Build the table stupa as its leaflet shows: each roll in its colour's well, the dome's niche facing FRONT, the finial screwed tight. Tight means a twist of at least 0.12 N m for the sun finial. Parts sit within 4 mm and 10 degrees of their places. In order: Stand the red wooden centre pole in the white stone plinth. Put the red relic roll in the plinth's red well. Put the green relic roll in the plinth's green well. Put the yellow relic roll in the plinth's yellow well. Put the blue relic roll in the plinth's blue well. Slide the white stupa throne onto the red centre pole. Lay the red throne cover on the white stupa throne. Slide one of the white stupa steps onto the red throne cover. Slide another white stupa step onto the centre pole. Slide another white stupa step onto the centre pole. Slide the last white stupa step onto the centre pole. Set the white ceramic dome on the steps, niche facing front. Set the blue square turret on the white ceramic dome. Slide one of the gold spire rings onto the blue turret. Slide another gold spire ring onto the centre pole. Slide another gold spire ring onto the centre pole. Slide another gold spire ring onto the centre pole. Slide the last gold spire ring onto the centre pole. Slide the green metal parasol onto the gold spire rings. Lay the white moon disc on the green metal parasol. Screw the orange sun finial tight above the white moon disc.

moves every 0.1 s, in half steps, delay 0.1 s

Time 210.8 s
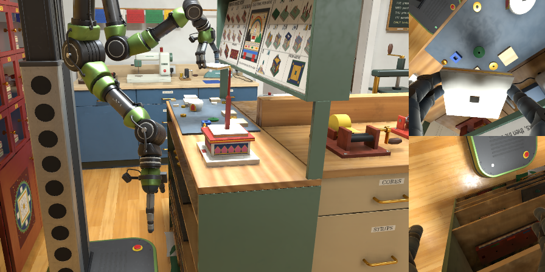C516 R465628492504598521502479598126t500412637i512587638m488587638e407517537 L507532634514598490560499580091t500553645i512445646m488444647e413518634

L505442368498538501500
L508444366498538501500
L511450366499538498500
L512456365499536498500
L514460363497536500500
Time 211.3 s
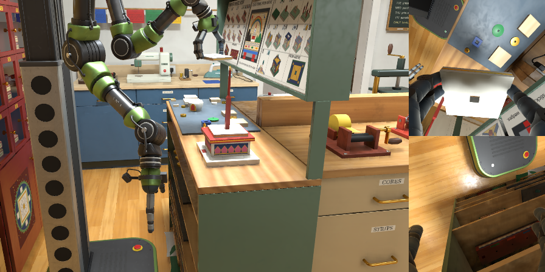C516 R465628492504598521502479598126t500412637i512587638m488587638e407517537 L508522609511599487577500564091t500553645i512445646m488444647e422516628

L515464362498536501500
L518468363498538501500
L521472363497536500500
L524478363499536498500
L524482363499532498500
